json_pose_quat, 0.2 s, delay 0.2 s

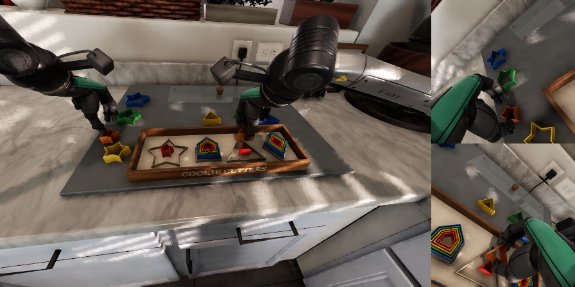R 454 -133 80, 1 0 -100, 100 -7 1, 24, tips 15 28 124, 24 68 125, 6 66 125, -10 40 59, -21 40 54. L 535 207 71, 1 1 -100, -100 6 -1, 35, tips 14 -22 124, 24 -72 125, 6 -72 125, -10 -40 61, -22 -40 54. Base. Head -11 31. Camera 163 11 317, 72 -17 -67, -18 -98 6
{"right": {"position": [0.454, -0.133, 0.080], "rotation": [0.003, 0.732, 0.682, 0.004], "gripper": 0.024, "thumb": [0.015, 0.028, 0.124], "index": [0.024, 0.068, 0.125], "middle": [0.006, 0.066, 0.125], "ring": [-0.010, 0.040, 0.059], "little": [-0.021, 0.040, 0.054]}, "left": {"position": [0.535, 0.207, 0.071], "rotation": [0.005, -0.686, 0.728, 0.000], "gripper": 0.035, "thumb": [0.014, -0.022, 0.124], "index": [0.024, -0.072, 0.125], "middle": [0.006, -0.072, 0.125], "ring": [-0.010, -0.040, 0.061], "little": [-0.022, -0.040, 0.054]}, "base": [0.000, 0.000, 0.000], "head": [-0.185, 0.550]}

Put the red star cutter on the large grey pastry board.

{"right": {"position": [0.552, -0.125, 0.085], "rotation": [0.003, 0.729, 0.685, 0.003], "gripper": 0.009, "thumb": [0.015, 0.040, 0.120], "index": [0.023, 0.062, 0.123], "middle": [0.006, 0.062, 0.123], "ring": [-0.010, 0.041, 0.057], "little": [-0.021, 0.041, 0.051]}, "left": {"position": [0.497, 0.138, 0.080], "rotation": [0.004, -0.685, 0.728, 0.001], "gripper": 0.027, "thumb": [0.015, -0.026, 0.124], "index": [0.024, -0.068, 0.125], "middle": [0.006, -0.068, 0.125], "ring": [-0.010, -0.040, 0.066], "little": [-0.021, -0.039, 0.059]}, "head": [-0.184, 0.549]}
